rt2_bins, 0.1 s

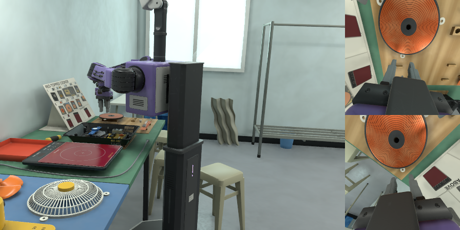R 673 -231 83, 0 0 -100, 20 98 0, 34. L 548 -119 84, 0 0 -100, -96 -29 0, 34. Base. Camera -866 1298 510, 52 -82 -22, -84 -54 4

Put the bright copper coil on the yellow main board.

0 128 129 122 128 128 128 162 128 129 122 128 128 129 163 128 128 128
